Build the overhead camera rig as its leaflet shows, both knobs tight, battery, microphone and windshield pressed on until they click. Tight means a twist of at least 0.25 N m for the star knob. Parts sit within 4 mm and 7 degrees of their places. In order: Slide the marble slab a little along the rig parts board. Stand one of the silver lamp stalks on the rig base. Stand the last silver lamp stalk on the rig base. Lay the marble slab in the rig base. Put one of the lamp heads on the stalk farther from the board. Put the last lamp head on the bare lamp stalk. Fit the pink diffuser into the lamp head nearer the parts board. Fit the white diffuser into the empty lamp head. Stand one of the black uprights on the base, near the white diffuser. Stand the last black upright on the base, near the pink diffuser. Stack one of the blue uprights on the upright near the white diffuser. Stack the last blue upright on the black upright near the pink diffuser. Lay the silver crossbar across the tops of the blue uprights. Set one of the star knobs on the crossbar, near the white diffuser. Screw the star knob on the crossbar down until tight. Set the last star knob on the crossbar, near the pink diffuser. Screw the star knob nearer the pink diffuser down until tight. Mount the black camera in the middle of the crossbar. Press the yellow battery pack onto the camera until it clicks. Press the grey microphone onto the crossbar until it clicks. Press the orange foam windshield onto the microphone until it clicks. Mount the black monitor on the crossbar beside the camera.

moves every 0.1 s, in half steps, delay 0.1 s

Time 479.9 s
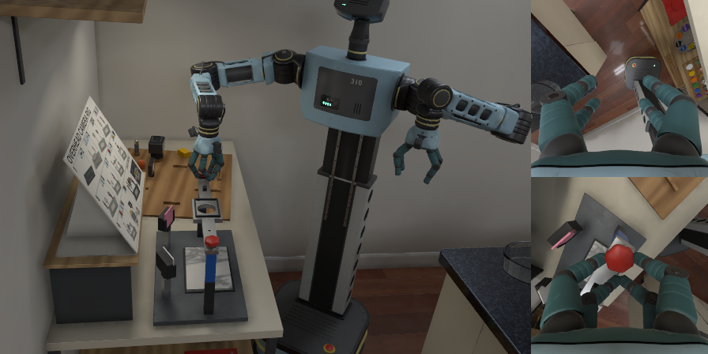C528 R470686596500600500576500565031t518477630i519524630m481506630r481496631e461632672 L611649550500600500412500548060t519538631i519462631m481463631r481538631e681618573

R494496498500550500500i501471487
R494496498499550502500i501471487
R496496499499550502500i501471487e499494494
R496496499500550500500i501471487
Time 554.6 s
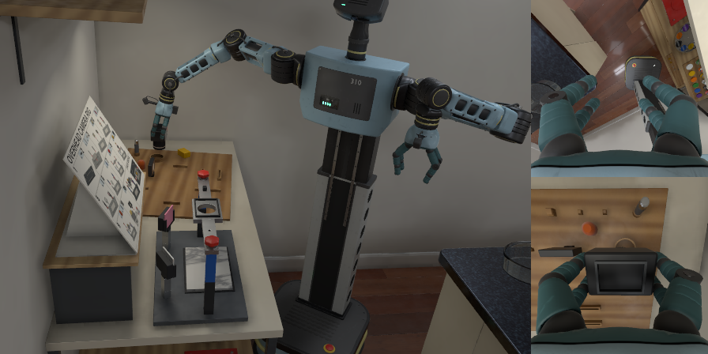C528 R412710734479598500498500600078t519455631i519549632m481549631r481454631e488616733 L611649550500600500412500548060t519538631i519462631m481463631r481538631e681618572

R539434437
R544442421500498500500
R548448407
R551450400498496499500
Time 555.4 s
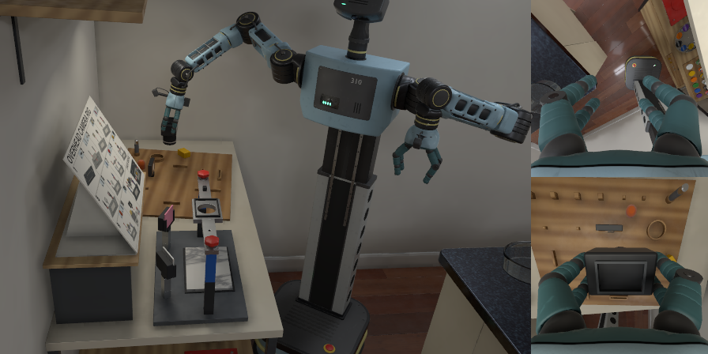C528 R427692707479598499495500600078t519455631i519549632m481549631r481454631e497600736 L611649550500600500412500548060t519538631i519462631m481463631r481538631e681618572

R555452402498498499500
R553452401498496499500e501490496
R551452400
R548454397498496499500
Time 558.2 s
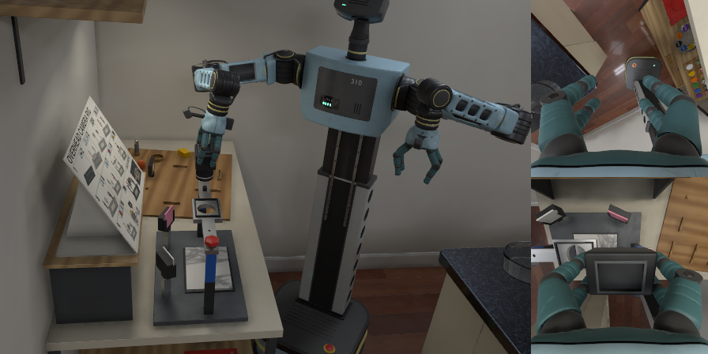C528 R470662580480598498486499599078t519455631i519549632m481548631r481454631e464627656 L611649550500600500412500548060t519538631i519462631m481463631r481538631e681618573

R514506409
R511508424
R507512438
R505516448
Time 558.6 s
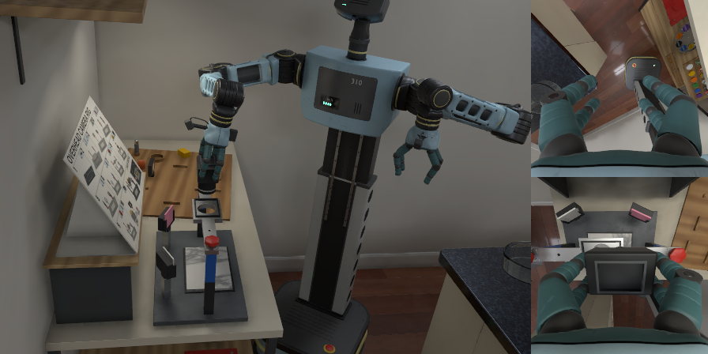C528 R473664564480598498486499599078t519455631i519549632m481548631r481454631e471625641 L612649550500600500412500548060t519538631i519462631m481463631r481538631e681618573

R505518453
R504520462
R501516469
R499510483
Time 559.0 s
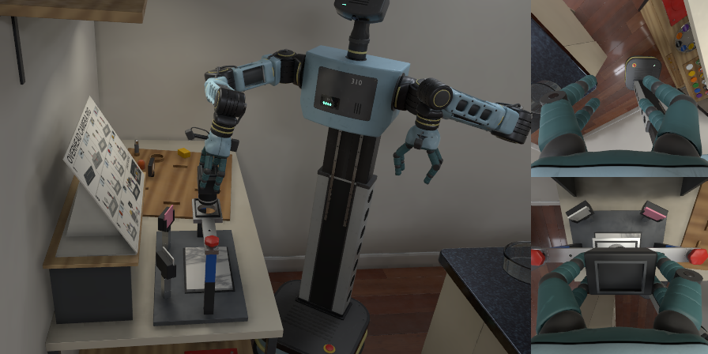C528 R474668556480598497486500599078t519455631i519549632m481548631r481454631e476625634 L612649550500600500412500548060t519538631i519462631m481463631r481538631e681618573

hold
hold
R499496504
hold
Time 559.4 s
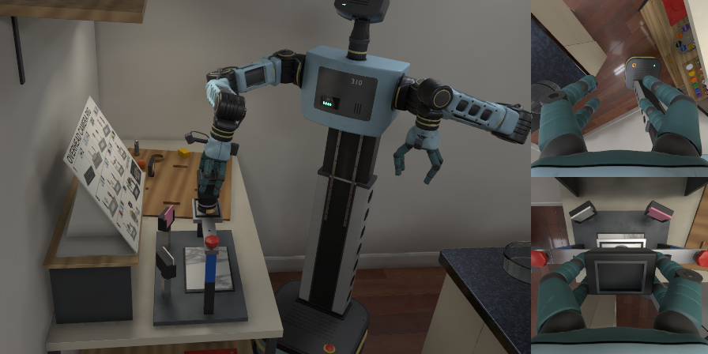C528 R474669554479598497486500599078t519455631i519549632m481548631r481454631e478625632 L612649550500600500412500548060t519538631i519462631m481463631r481538631e681618573

hold
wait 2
R500496507
hold
hold
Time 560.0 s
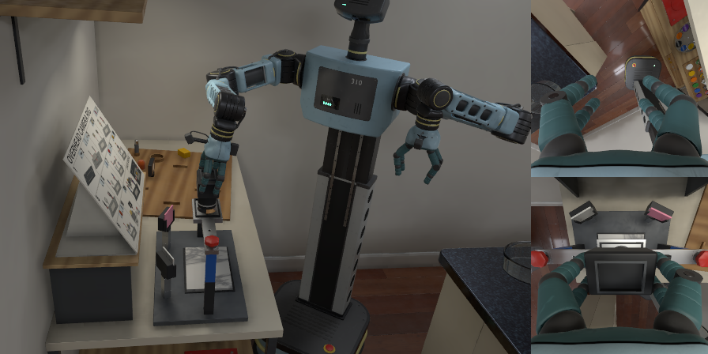C528 R474669554479598496485500599078t519455631i519549632m481548631r481454631e478625632 L612649550500600500412500548060t519538631i519462631m481463631r481538631e681618573

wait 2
R501498503
R501502503502498501500
R502504504
R502506504
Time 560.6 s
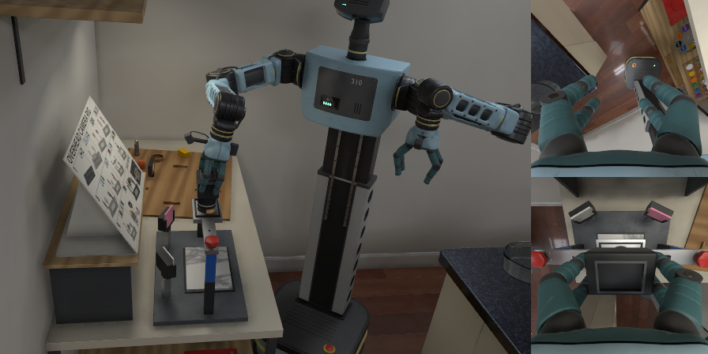C528 R474669554479598497485500599078t519455631i519549632m481548631r481454631e478625632 L612649550500600500412500548060t519538631i519462631m481463631r481538631e681618573

R502506504
R501506506
R501506506
R501506506
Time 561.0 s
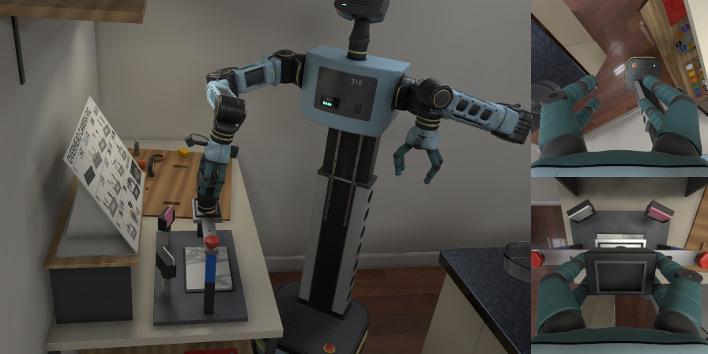C528 R474671554479598497485500599078t519455631i519549632m481548631r481454631e478626632 L612649550500600500412500548060t519538631i519462631m481463631r481538631e681618573

R499508504
R501508503
R501506503
R502504504
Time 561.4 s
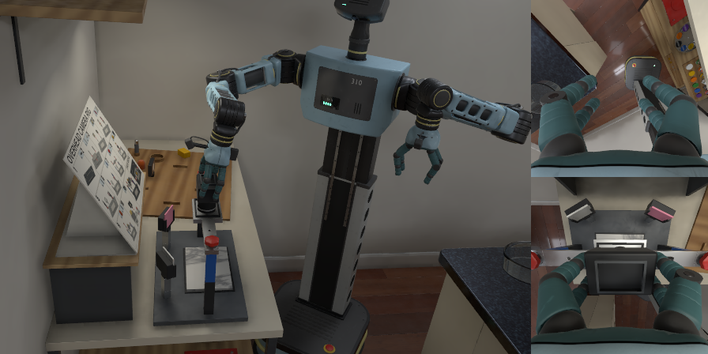C528 R474673554479598497485500599078t519455631i519549632m481548631r481454631e478627632 L612649550500600500412500548060t519538631i519462631m481463631r481538631e681618573

R501502506
hold
hold
hold
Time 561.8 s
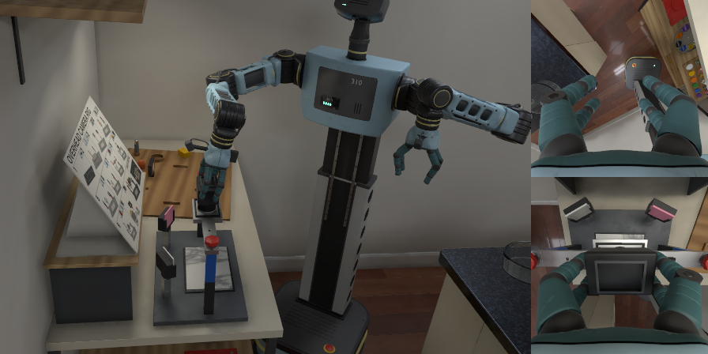C528 R474674554479598497485500599078t519455631i519549632m481548631r481454631e478627632 L612649550500600500412500548060t519538631i519462631m481463631r481538631e681618573

R501502503
R502510504
R502518504
R502520504
R501520503
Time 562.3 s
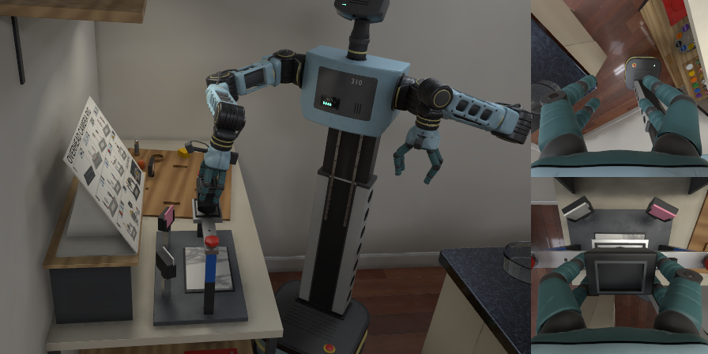C528 R474676554479598497485500599078t519455631i519549632m481548631r481454631e478628633 L612649550500600500412500548060t519538631i519462631m481463631r481538631e681618573

R501518503
R501516503
R502514504
R502512504
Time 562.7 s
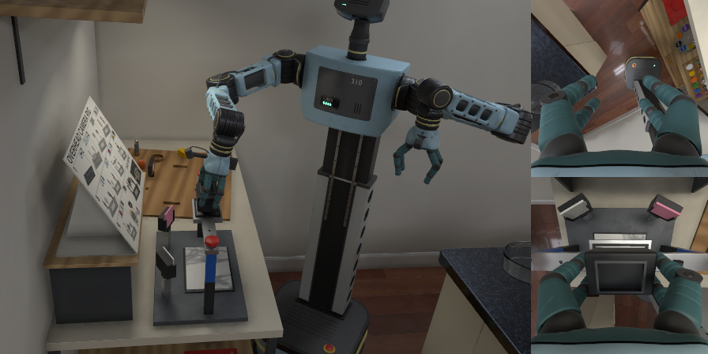C528 R474680554479598497485500599078t519455631i519549632m481548631r481454631e478630633 L612649550500600500412500548060t519538631i519462631m481463631r481538631e681618573

R502510504
R501510503
R501508503
hold
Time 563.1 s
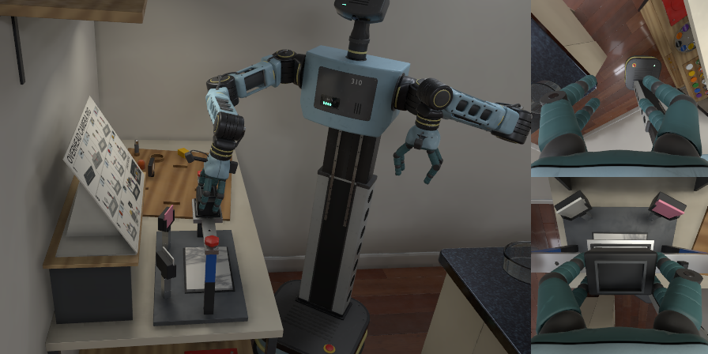C528 R474683554479598497485500599078t519455631i519549632m481548631r481454631e478631633 L612649550500600500412500548060t519538631i519462631m481463631r481538631e681618573

R501500506
hold
hold
hold
hold
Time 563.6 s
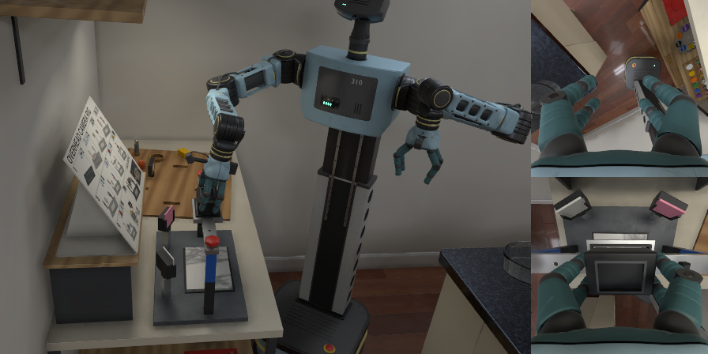C528 R474683554479598497485500599078t519455631i519549632m481548631r481454631e478631633 L612649550500600500412500548060t519538631i519462631m481463631r481538631e681618573

R499504504t500518499i500471498m500471498r500528497
Rt500501500i500501500m500501500r500501500
Rt500498500i500502500m500502500r500498500
Rt500496500i500504500m500504500r500496500
Rt500488500i500510500m500510500r500490500
Rt500487500i500512500m500511500r500488500
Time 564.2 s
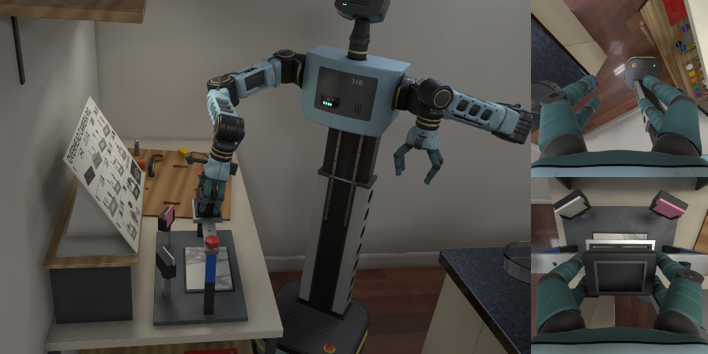C528 R474684554479598497485500599085t519451631i519552631m481552631r481451631e478631633 L612649550500600500412500548060t519538631i519462631m481463631r481538631e681618573

R501498503t500491500i500506500m500506500r500491500
Rt500498500i500500499m500501500r500496500
Ri500497500
Rr500501500
hold
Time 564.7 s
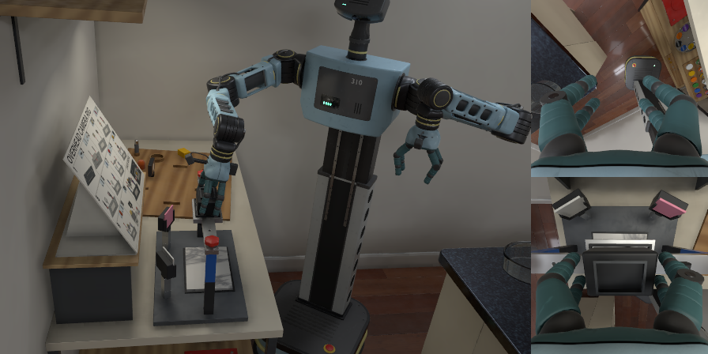C528 R474684554479598497485500599102t519441631i519559631m481559631r481441631e478631633 L612649550500600500412500548060t519538631i519462631m481463631r481538631e681618573

hold
R501486503
R502472504
R504456505
R506448509500502500500t499502500i500499500m500499500r500501500
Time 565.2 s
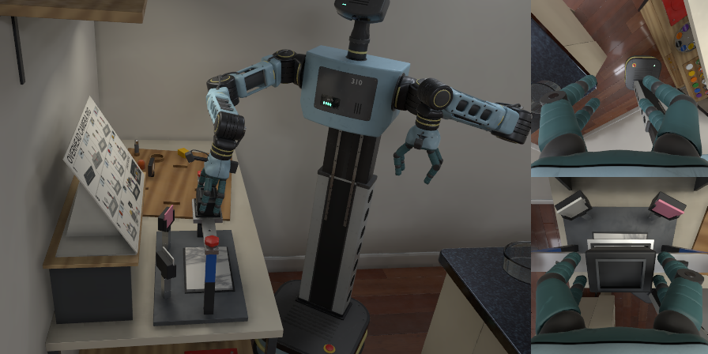C528 R474681554479598497485500599101t519441631i519558631m481559631r481442631e478630633 L612649550500600500412500548060t519538631i519462631m481463631r481538631e681618573

R505446515t499501500i500500499r500500499
R500450529500504500500i500499500r500501500
R493464551501506498500t500505501i500493501m500493501r500507501
R486478572499510497500t500501500i500499500m500499500r500501500
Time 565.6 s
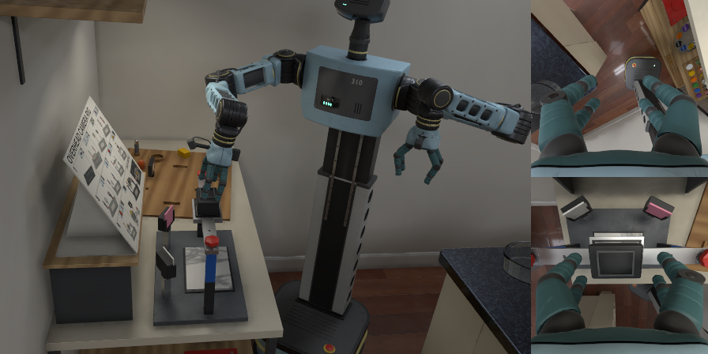C528 R475673557479598497486500599099t518442631i519558631m481558631r481442631e476627634 L612649550500600500412500548060t519538631i519462631m481463631r481538631e681618573

R480492597501512496500t500506501i500491501m500491501r500509501
R477498616501514496500t500502499i500499499m500499499r500501499
R475502627501516496500t500508501i500487501m500488501r500512501
R474502631501518496500t500501499i500500499m500500499r500500499
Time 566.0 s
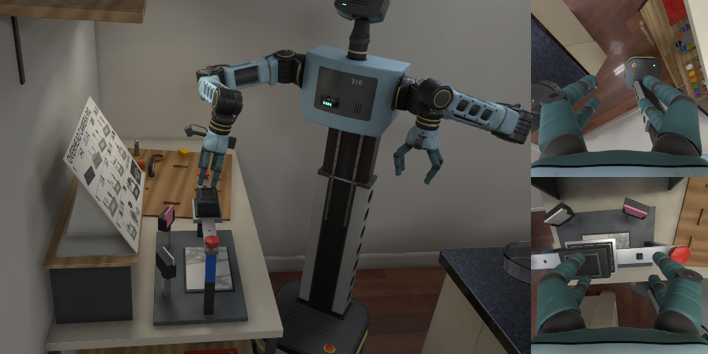C528 R471671573480598498493501600088t518447631i519552632m481552632r481448632e468628646 L612649550500600500412500548060t519538631i519462631m481463631r481538631e681618573

R473502633501518496500t500507501i500490501m500490501r500510501
R473502633501518496500t500499499i500502499m500502499r500498499
R472502635501518496500t500500499i500502499
R472502635502518494500t500499499i500502499m500502499r500498499
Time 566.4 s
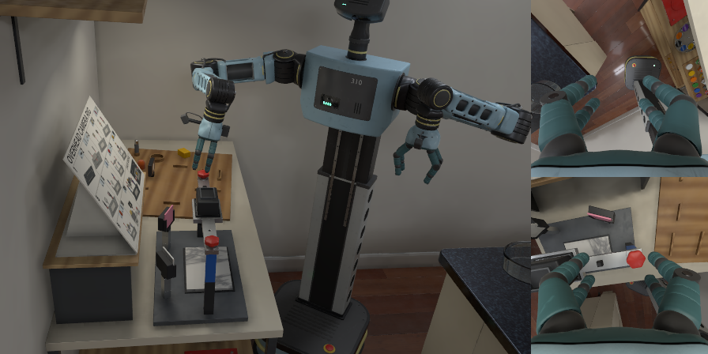C528 R466671594481598498503502600078t518452631i519546632m481547632r481454632e461628667 L612649550500600500412500548060t519538631i519462631m481463631r481538631e681618573

R473506633502518494500t500504500i500494500m500494500r500506500
R472510630502518494500t500502500i500499500m500500499r500501500
R474520628501518496500t500507500i500491500m500492500r500508500
R472526627501518496500t500501500i500500499m500500499r500500499
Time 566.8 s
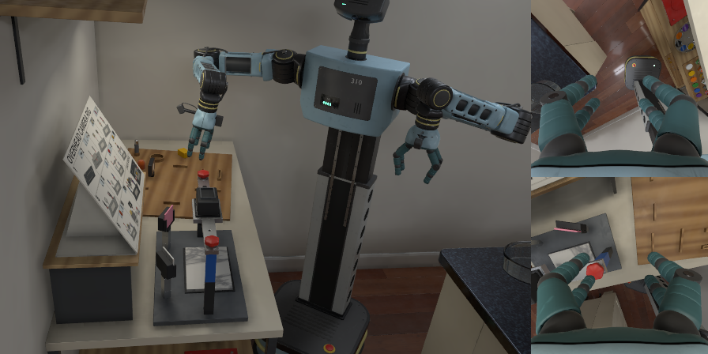C528 R461673616484599500513503599076t518453631i519545631m481546631r481455631e461624690 L611649550500600500412500548060t519538631i519462631m481463631r481538631e681618573

R473534626501520496500t500507500i500491500m500490500r500509500
R471540625501520496500t500502500i500499500m500499500r500501500
R472544623501520496500i500501500e559458593
R472546620501518496500t500501500i500499500m500498500r500501500
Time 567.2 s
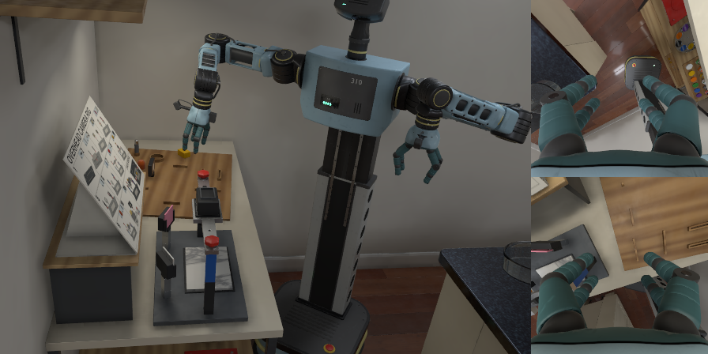C528 R456679637486599501524503597065t518458631i519540631m481541631r481460631e468616710 L611649550500600500412500548060t519538631i519462631m481463631r481538631e681618572

R473546618501520496500i500500499m500499500r500501500
R472546620499520494500i500499500m500499500r500501500
R472544620498520496500t500507500i500491500m500491500r500509500
R471544622499518497500t500504500i500497500m500497500r500503500
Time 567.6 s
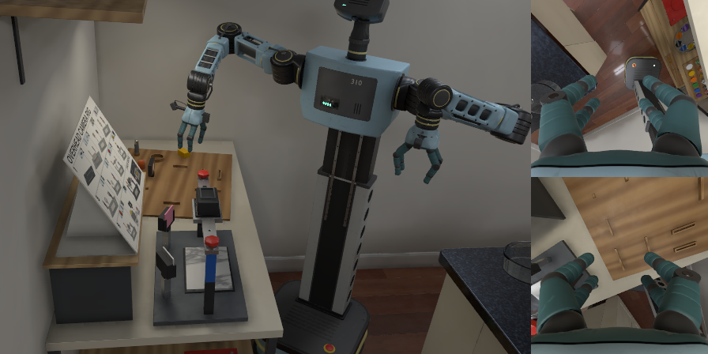C528 R451687657489599502535502594065t518459631i519540631m481540631r481460631e478609723 L611649550500600500412500548060t519538631i519462631m481463631r481538631e681618572

R471544622499518497500t500510499i500484498m500485498r500515498e550476537
R471546622499518497500t500501500i500499500m500499500r500501500
R472546620499520497500t500501500
R476546621499520497500t500500501i500503501m500503501r500497501
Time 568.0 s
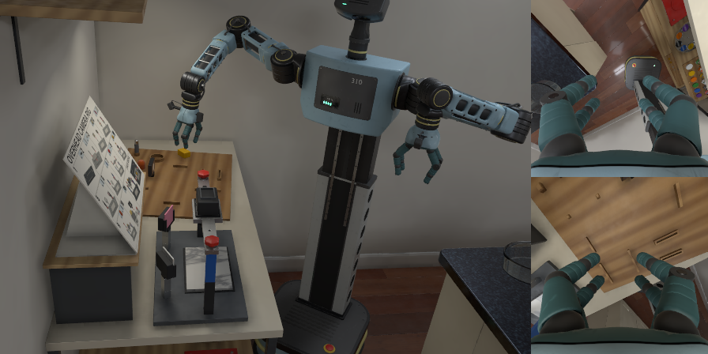C528 R445695677492600502545502589048t518466631i519531630m481531631r481469631e487604731 L611649550500600500412500548060t519538631i519462631m481463631r481538631e681618572

R477546619499520497500r500499500e528498516
R480546616499518497500
R482546608499516497500
R484544602501514498500
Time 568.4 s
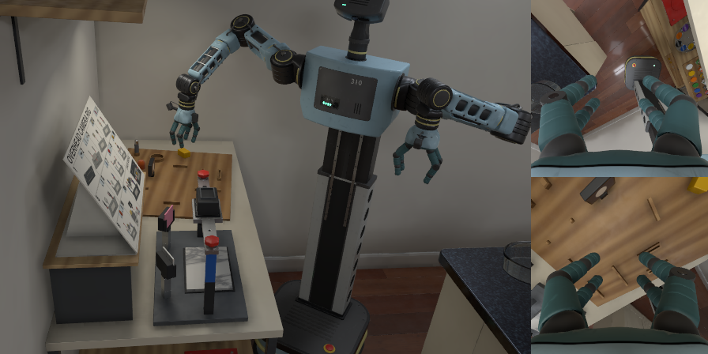C528 R441703696494600501555502584050t518467631i519533631m481534631r481467631e492603734 L611649550500600500412500548060t519538631i519462631m481463631r481538631e681618572

R487544597501512498500
R491544594501512498500e505520508
R493544591500512500500
R496546590500512500500
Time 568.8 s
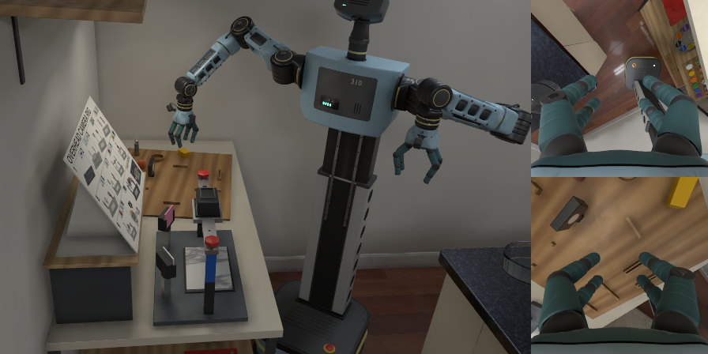C528 R438711713496600502561501579050t518467631i519533631m481534631r481467631e493605735 L611649550500600500412500548060t519538631i519462631m481463631r481538631e681618572

R496546590498512499500
R496546590499512497500
R496546590501512498500
R496546590501512498500
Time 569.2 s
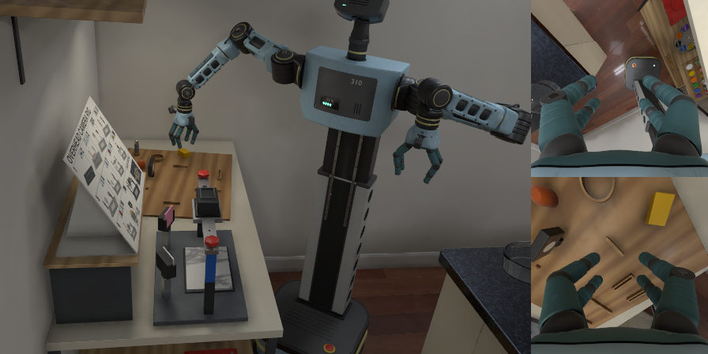C528 R437719728498600501567501575050t518467631i519533631m481534631r481467631e493610736 L611649550500600500412500548060t519538631i519462631m481463631r481538631e681618572

R496546590501512498500e496552502
R495544588501512498500
R495540580500510500500
R497536570500510500500
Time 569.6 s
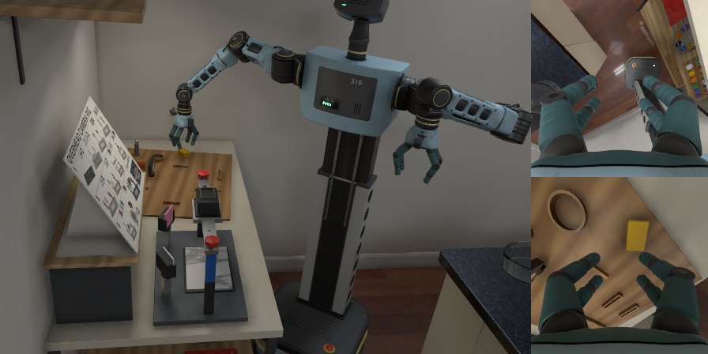C528 R436727743499600501572500570050t518467631i519533631m481534631r481467631e492619736 L611649550500600500412500548060t519538631i519462631m481463631r481538631e681618572

R498528554
R499518538503506499500
R500510522
hold
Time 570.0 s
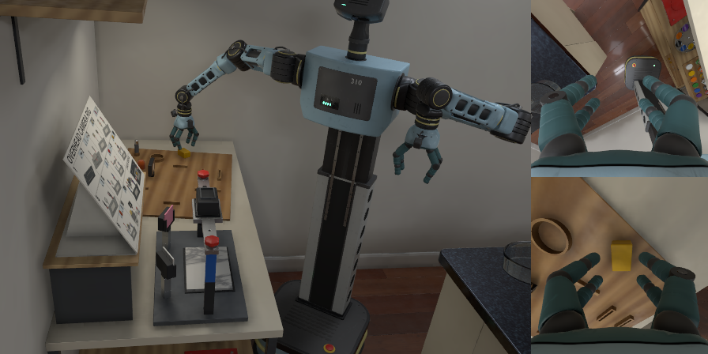C528 R435732752500600501574500567050t518467631i519533631m481534631r481467631e491627735 L611649550500600500412500548060t519538631i519462631m481463631r481538631e681618572

R501500503500500500500
hold
hold
hold
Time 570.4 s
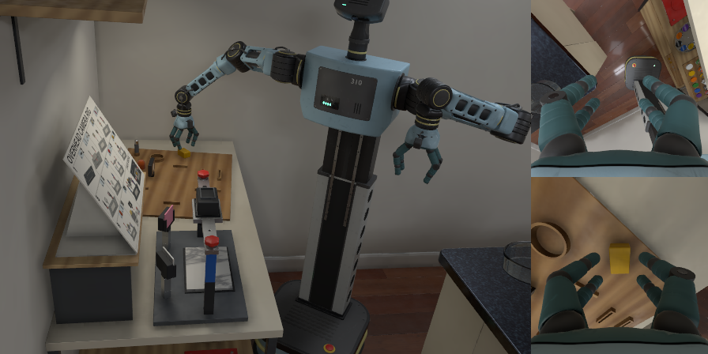C528 R435732753500600501575499567050t518467631i519533631m481534631r481467631e491628734 L611649550500600500412500548060t519538631i519462631m481463631r481538631e681618572

R502510501e507516500
R502520501e510532499
R502530501e516548498
R502534501e515552495
R502534501e514554493
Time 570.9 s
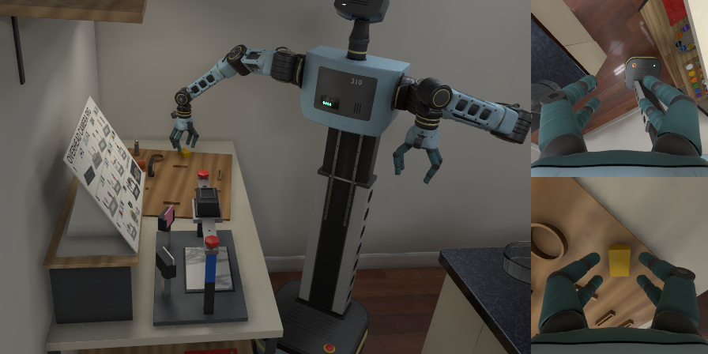C528 R435735753500600501575499567050t518467631i519533631m481534631r481467631e492632734 L611649550500600500412500548060t519538631i519462631m481463631r481538631e681618572

R501532498e514548490
R502522497
hold
hold
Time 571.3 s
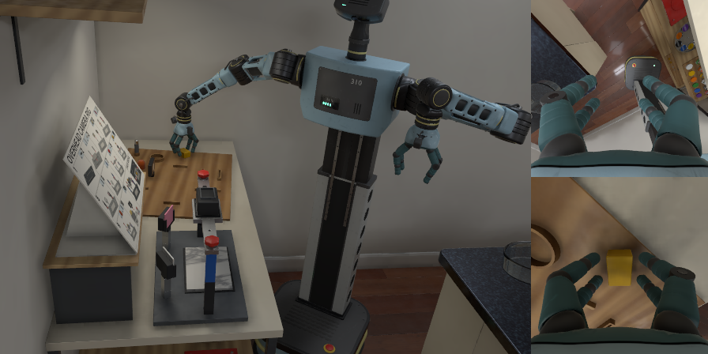C528 R435740753500600501575500567050t518467631i519533631m481534631r481467631e494641733 L611649550500600500412500548060t519538631i519462631m481463631r481538631e681618572

hold
R502498501
hold
hold
R503498499
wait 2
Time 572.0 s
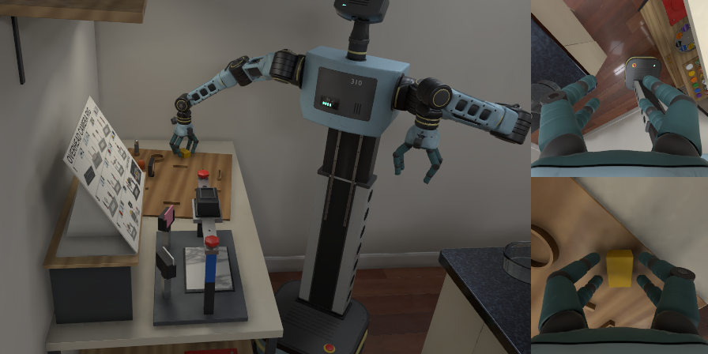C528 R435741753500600501575499567050t518467631i519533631m481534631r481467631e494641733 L611649550500600500412500548060t519538631i519462631m481463631r481538631e681618572

hold
R500502500t500503499i500495499m500495499r500505499
Rt500511498i500483497m500483497r500517497e502510497
R500502500t500505500i500495500m500495500r500505500
Rt500504501i500496501m500496501r500504501
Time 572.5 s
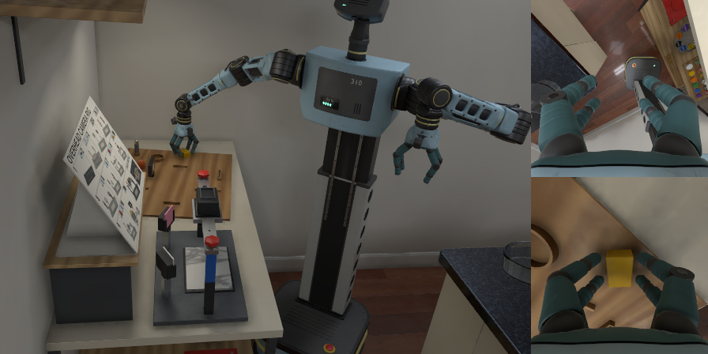C528 R435741753500600501575499567042t518470631i519529630m481529631r481471630e494641733 L611649550500600500412500548060t519538631i519462631m481463631r481538631e681618572

Rt500503501i500497501m500502501r500497501
Rt500505500
Rt500506500i500495500
Rt500506498i500491497m500490497r500510498
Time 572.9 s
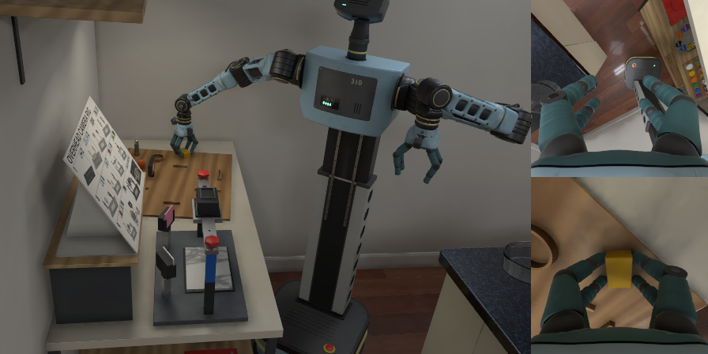C528 R435741753500600501575499567031t518476631i519523631m481526631r481474631e494642732 L611649550500600500412500548060t519538631i519462631m481463631r481538631e681618572

Rt500518493i500472488m500471489r500528490
Rt500528486i500458475m500458477r500542478
Rt500531484i500455471m500457474r500542474
hold
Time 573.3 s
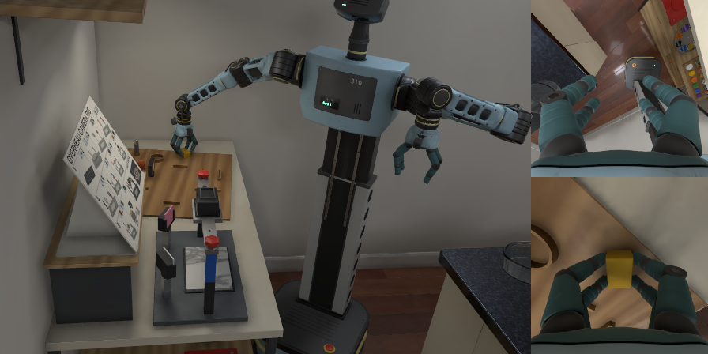C528 R435741753500600501575499567027t518479630i519522631m481522630r481478630e494642732 L611649550500600500412500548060t519538631i519462631m481463631r481538631e681618572

Rt500529485r500541475
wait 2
R501492498
R502484497e511492509
R502478497
R504476498e517492514
